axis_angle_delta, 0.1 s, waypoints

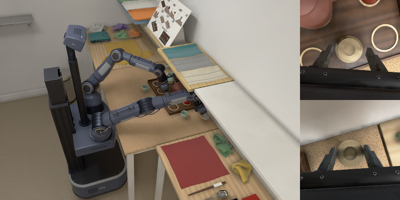R 755 -338 857, 52 -10 -85, -19 -98 0, 59. L 595 -61 859, 32 -12 -94, -34 -94 1, 72. Base. Camera -40 -1308 1993, 28 70 -65, 94 -34 3

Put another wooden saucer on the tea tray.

right position: -1.1 0.9 1.6; rotation: -0.21 -0.20 0.96 1.2; gripper: 5.4
left position: 0.1 1.4 0.2; rotation: 0.70 -0.44 0.56 0.5
